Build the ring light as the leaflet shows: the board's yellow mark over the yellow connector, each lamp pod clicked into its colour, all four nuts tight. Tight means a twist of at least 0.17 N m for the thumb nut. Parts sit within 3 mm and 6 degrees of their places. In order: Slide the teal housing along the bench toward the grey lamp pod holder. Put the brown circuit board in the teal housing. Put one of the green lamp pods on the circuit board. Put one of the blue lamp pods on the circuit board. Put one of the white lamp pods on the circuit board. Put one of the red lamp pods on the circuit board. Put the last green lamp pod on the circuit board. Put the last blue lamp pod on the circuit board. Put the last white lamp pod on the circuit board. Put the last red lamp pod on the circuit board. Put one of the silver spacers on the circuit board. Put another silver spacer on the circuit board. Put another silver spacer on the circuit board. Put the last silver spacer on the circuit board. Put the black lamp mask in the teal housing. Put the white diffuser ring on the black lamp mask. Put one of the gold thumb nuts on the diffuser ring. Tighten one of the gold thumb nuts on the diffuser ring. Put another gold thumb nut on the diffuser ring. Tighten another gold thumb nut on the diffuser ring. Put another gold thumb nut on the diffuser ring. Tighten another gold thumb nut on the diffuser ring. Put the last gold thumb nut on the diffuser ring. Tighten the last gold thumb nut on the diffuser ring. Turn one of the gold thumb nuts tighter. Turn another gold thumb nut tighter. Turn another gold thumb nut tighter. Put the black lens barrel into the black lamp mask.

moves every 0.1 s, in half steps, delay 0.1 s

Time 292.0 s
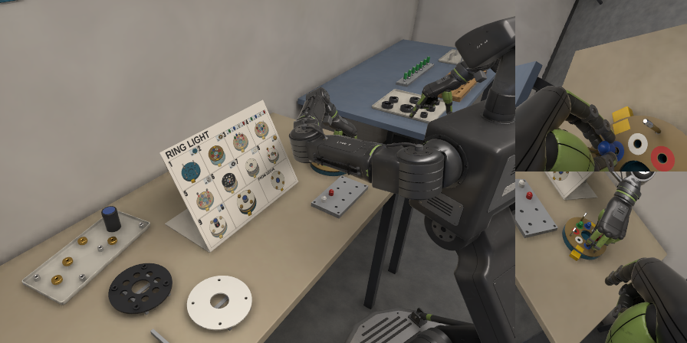C534 R641645542499600499402499522072t515488623i515605624m507544575r490540566l479539560e738616531 L575681550498600502400498500009t515467624i524444625m506443625r490457556l478458551e533632480

L501504498
L500504496
L500506496
L499506497t500492498m500503499
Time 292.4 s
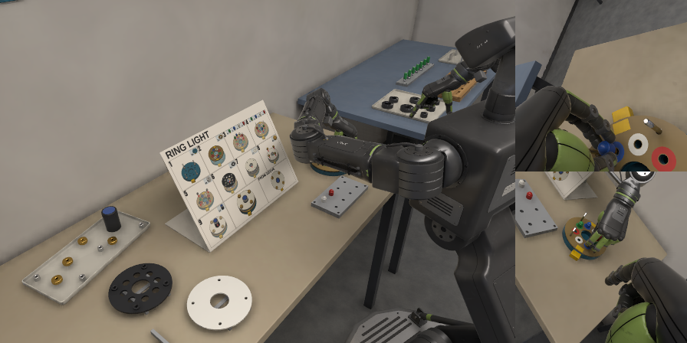C534 R641645542499600499402499522072t515488623i515605624m507544575r490540566l479539560e738616531 L575682550498600503400498500008t515467624i524444625m506443625r490457556l478458551e534633480

L499498497t500490497i499503499m500504499
L501492498t500492498m500504499
hold
hold
